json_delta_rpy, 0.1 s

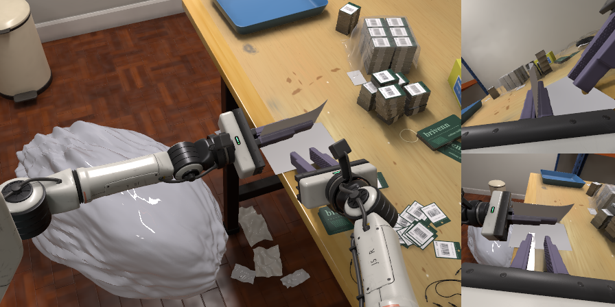R 679 -242 17, 66 57 -49, 65 -76 0, 28. L 762 -214 23, 72 -69 3, -64 -68 -36, 2. Camera 27 -380 775, 60 27 -75, 41 -91 0

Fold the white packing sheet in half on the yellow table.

{"left": {"position": {"x": 0.0, "y": 0.2, "z": -0.5}, "grip": 0.00}}
